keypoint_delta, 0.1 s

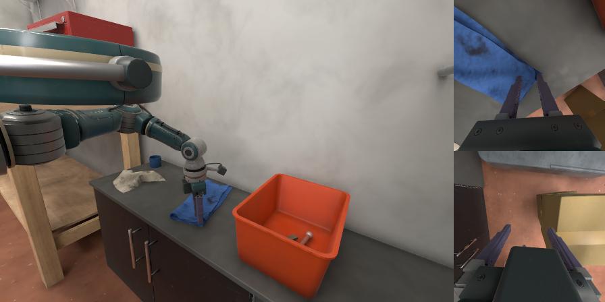R -223 316 55, 0 100 0, -57 0 -82, 80. L -71 408 554, 6 100 2, 36 0 -93, 31. Camera 433, 2 31 95, 100 -5 0

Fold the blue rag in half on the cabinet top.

L500493500499501500499501500
